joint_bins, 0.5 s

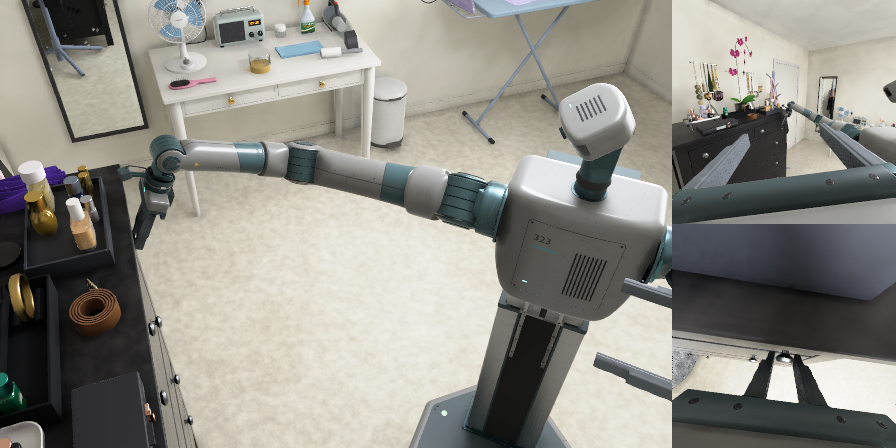R joints -46 76 74 67 -114 84 5, 338 -975 41, 32 -32 -89, -71 -71 0, 33. L joints 68 34 -17 116 -56 68 -2, 457 71 397, -13 -99 -7, -98 12 15, 128. Torso joints 847. Camera 1119 -62 1085, -67 -31 -67, -42 91 0

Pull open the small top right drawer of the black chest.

128 117 137 149 121 138 134 0 128 129 129 128 129 128 128 255 128
